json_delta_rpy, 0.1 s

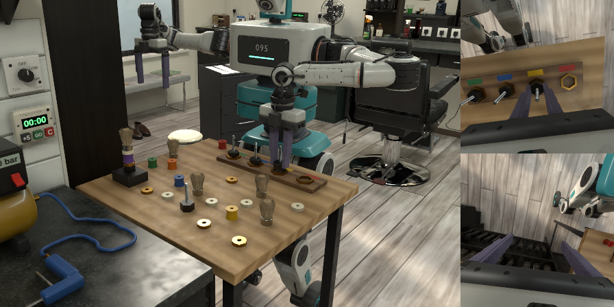R 256 -422 180, 0 0 -100, 0 100 0, 128. L 358 212 47, 0 0 -100, 7 100 0, 31. Base. Camera 1379 803 542, -74 -56 -37, -61 80 0

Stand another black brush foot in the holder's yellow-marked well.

{"left": {"position": {"x": 1.0, "y": 0.7, "z": -2.2}, "grip": 0.00}}
